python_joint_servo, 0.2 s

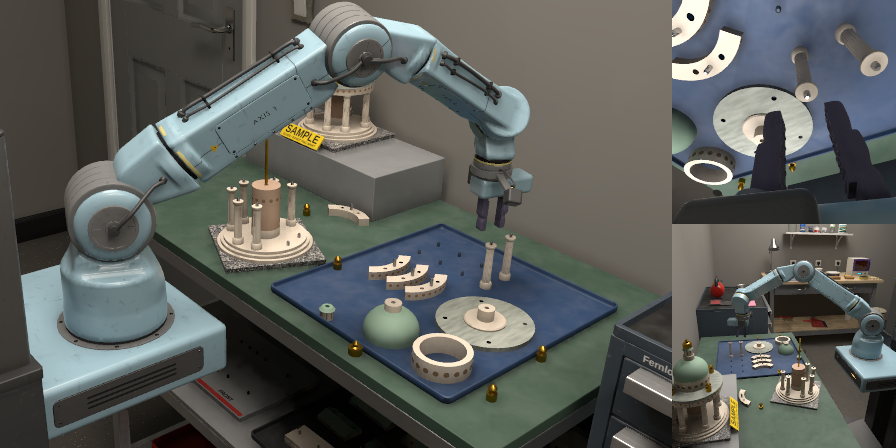R joints 23 52 12 71 -30 69 -104, 669 -182 133, -1 0 -100, 97 -26 -1, 28. Torso joints 530. Camera -429 -1001 729, 61 67 -42, 75 -66 5
arm.servo_j([0.394, 0.904, 0.204, 1.234, -0.526, 1.207, -1.806])
arm.gripper.move(0.028)
torso.move(0.530)

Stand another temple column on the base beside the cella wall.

arm.servo_j([0.401, 0.924, 0.207, 1.231, -0.519, 1.180, -1.803])
